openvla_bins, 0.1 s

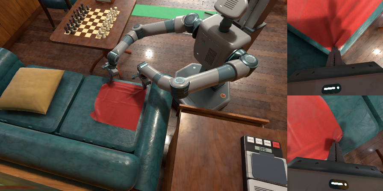R -292 -116 1383, -25 66 71, -62 -67 41, 2. L 8 -66 1343, 4 50 87, -52 -73 44, 2. Camera 1604, -5 -49 -87

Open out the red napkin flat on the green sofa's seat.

128 128 128 128 128 128 0 128 128 128 128 128 128 0
